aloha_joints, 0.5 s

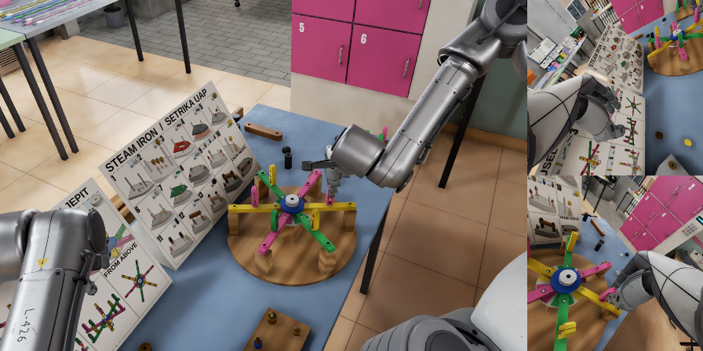R joints 119 32 -107 125 77 -81 146, 551 8 150, 3 -3 -100, 87 -49 4, 0, tips 17 39 134, 18 61 135, 7 49 68, -11 46 60. L joints 110 120 -103 119 109 -55 -6, 483 533 244, 0 0 -100, -92 40 0, 32, tips 15 -27 134, 25 -75 135, 7 -75 135, -11 -44 71. Torso joints 627. Base. Camera -8 464 804, 68 -34 -66, -46 -89 -2
[1.925, 2.086, -1.804, 2.074, 1.910, -0.967, -0.110, 0.31, 0.015, -0.027, 0.134, 0.025, -0.075, 0.135, 0.007, -0.075, 0.135, -0.011, -0.044, 0.071, 2.075, 0.552, -1.875, 2.179, 1.345, -1.421, 2.545, 0.00, 0.017, 0.039, 0.134, 0.018, 0.061, 0.135, 0.007, 0.049, 0.068, -0.011, 0.046, 0.060, 0.627, 0.000, 0.000, 0.000]

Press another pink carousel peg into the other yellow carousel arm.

[1.925, 2.084, -1.804, 2.071, 1.911, -0.967, -0.110, 0.31, 0.014, -0.026, 0.134, 0.025, -0.074, 0.135, 0.007, -0.076, 0.135, -0.011, -0.044, 0.071, 2.066, 0.548, -1.883, 2.180, 1.333, -1.420, 2.554, 0.00, 0.019, 0.066, 0.122, 0.022, 0.034, 0.122, 0.007, 0.049, 0.068, -0.011, 0.046, 0.060, 0.626, 0.000, 0.000, 0.000]
